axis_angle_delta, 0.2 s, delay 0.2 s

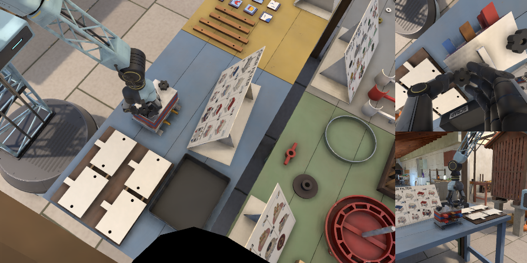R 684 178 139, 0 0 -100, 68 73 0, 31, tips 0 -27 176, 30 20 177, 0 28 178, -30 20 177. Base. Camera 1105 -264 1222, -16 38 -91, 89 45 3

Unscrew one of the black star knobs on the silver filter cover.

position: 0.1 0.1 0.0; rotation: 0.01 0.01 1.00 49.2; gripper: 1.6; thumb: 0.0 0.7 -0.2; index: 0.0 0.0 0.0; middle: 0.0 -0.9 -0.2; ring: 0.0 0.0 0.0
base: 0.0 0.0 0.0
